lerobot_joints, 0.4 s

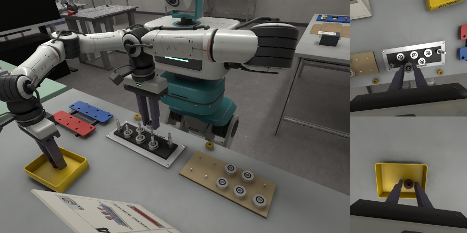R joints 100 21 -102 59 -78 88 -142, 595 -169 19, 0 0 -100, -2 -100 0, 42. L joints 114 20 -95 108 113 -86 -95, 359 30 85, -1 0 -100, -1 -100 0, 30. Torso joints 265. Base. Camera 741 391 492, -66 -46 -60, -54 84 -5
{"right_j1.pos": 99.7, "right_j2.pos": 21.0, "right_j3.pos": -101.6, "right_j4.pos": 59.2, "right_j5.pos": -78.2, "right_j6.pos": 87.5, "right_j7.pos": -141.8, "right_grip.pos": 33, "left_j1.pos": 113.6, "left_j2.pos": 20.0, "left_j3.pos": -95.4, "left_j4.pos": 108.1, "left_j5.pos": 112.6, "left_j6.pos": -86.0, "left_j7.pos": -94.6, "left_grip.pos": 23, "t1.pos": 265.2, "forward.pos": 0.0, "left.pos": 0.0, "turn_left.pos": 0.0}

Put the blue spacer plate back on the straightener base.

{"right_j1.pos": 102.3, "right_j2.pos": 21.1, "right_j3.pos": -100.6, "right_j4.pos": 59.0, "right_j5.pos": -77.2, "right_j6.pos": 90.5, "right_j7.pos": -141.5, "right_grip.pos": 56, "left_j1.pos": 113.3, "left_j2.pos": 19.9, "left_j3.pos": -95.6, "left_j4.pos": 108.3, "left_j5.pos": 112.2, "left_j6.pos": -85.7, "left_j7.pos": -94.5, "left_grip.pos": 0, "t1.pos": 265.3, "forward.pos": -0.2, "left.pos": 0.0, "turn_left.pos": 0.0}
